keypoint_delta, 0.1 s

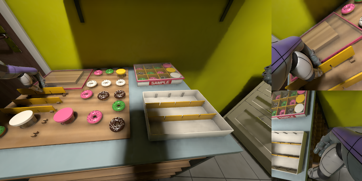R 420 139 219, -65 61 -46, -2 59 81, 39, tips 15 20 124, 21 74 125, 4 74 125, -12 75 122. L -432 264 319, 0 100 3, 8 3 -100, 0, tips 15 -41 124, 23 -54 125, 6 -54 125, -10 -42 56. Base. Camera 320, 0 65 76, 100 0 0

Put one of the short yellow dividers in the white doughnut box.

R500500500t500500500i500500500m500500500 L506479501501501498502501498t502485494i498508497m500507497r500501500 B500500500
